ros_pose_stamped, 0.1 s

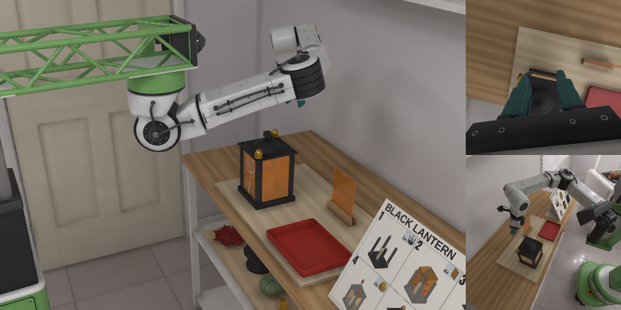R 862 193 348, 29 9 -95, 32 -95 1, 42. Base. Camera -63 -1167 949, 41 80 -44, 89 -46 -1
pose: {position: {x: 0.8617, y: 0.1929, z: 0.3478}, orientation: {x: -0.975, y: -0.162, z: -0.153, w: 0.020}}
gripper: {position: 0.0420}
base: {forward: 0.0000, left: 0.0000, turn_left: 0.000}

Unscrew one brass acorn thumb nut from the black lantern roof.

pose: {position: {x: 0.8410, y: 0.2345, z: 0.3299}, orientation: {x: -0.984, y: -0.164, z: -0.071, w: 0.009}}
